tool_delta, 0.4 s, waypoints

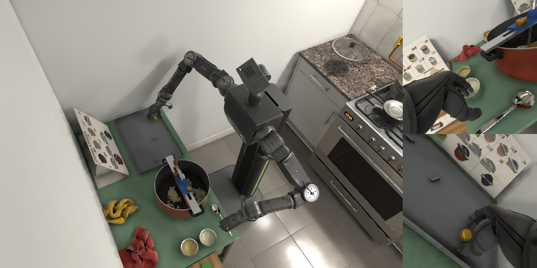R -218 1599 1287, 0 100 0, -88 0 -48, 40, tips 13 13 104, 20 66 105, 5 65 105, -8 34 55, -18 33 50. L 220 1496 536, -11 97 21, 88 0 48, 35, tips 13 -15 105, 18 -63 105, 3 -63 105, -10 -64 102, -24 -66 92. Base. Camera 1620, 5 81 59, 100 -6 0

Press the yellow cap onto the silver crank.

R499499502500500500501t500500500i500500500m500500500r501500500l501500500 L500500500500500500501t500500499i500500500m500500500r500500500l500500500 B500500500
